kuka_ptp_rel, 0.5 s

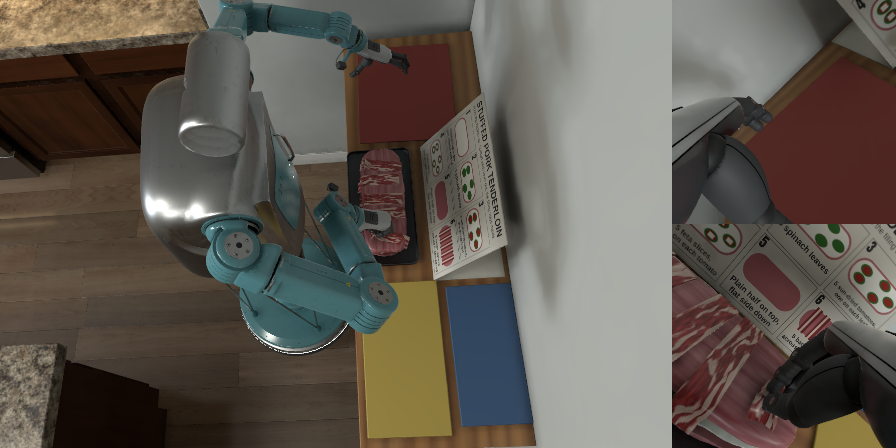R joints 66 25 -112 124 17 -94 115, 330 -72 948, 0 0 -100, 100 -8 0, 0, tips 17 41 124, 22 54 124, 5 51 122. L joints -9 61 -2 112 46 -52 20, 405 411 983, 0 0 -100, -100 7 0, 96, tips 15 33 110, 21 -125 110, 4 -127 111. Torso joints 451. Base. Camera 288 -636 2367, -4 39 -92, 99 -11 -9

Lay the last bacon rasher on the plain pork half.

R: PTP_REL {A1 -0.80, A2 -0.40, A3 -0.71, A4 0.51, A5 -0.95, A6 -0.95, A7 0.88}
L: PTP_REL {A1 -0.06, A2 0.00, A3 0.03, A4 0.06, A5 -0.05, A6 0.00, A7 0.04}
